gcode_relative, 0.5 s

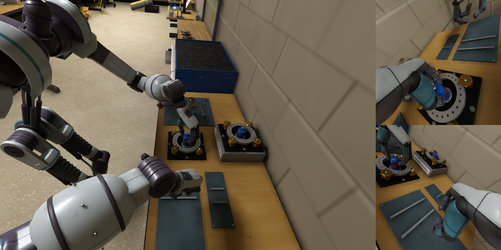R 607 -365 903, -1 1 -100, 91 42 -1, 10, tips 24 37 133, 26 79 135, 8 54 93. L 633 -34 869, 0 2 -100, -76 65 1, 32, tips 21 -32 153, 33 -84 154, 9 -84 154. Base. Camera 548 -707 1554, 9 74 -66, 100 -5 8

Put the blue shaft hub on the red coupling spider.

T1 G91 G1 X0.0 Y0.0 Z0.0 A0.0 B0.0 C0.0 S9.7
T2 G91 G1 X0.6 Y-0.7 Z-7.3 A-0.2 B0.0 C-0.5 S17.2
